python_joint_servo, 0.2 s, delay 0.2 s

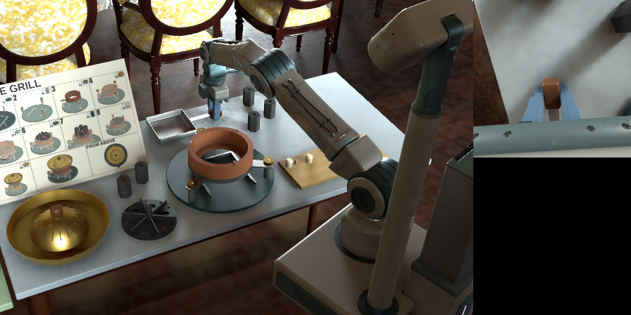R joints 2 65 -22 53 22 64 -92, 734 -131 17, 0 -1 -100, -95 32 0, 22. Torso joints 483. Base. Camera -508 1067 1259, 53 -56 -63, -71 -71 3
arm.servo_j([0.029, 1.141, -0.382, 0.933, 0.380, 1.125, -1.609])
arm.gripper.move(0.022)
torso.move(0.483)
base.move(0.000, 0.000, 0.000)

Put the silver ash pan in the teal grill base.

arm.servo_j([0.032, 1.110, -0.380, 0.932, 0.375, 1.153, -1.608])
arm.gripper.move(0.000)
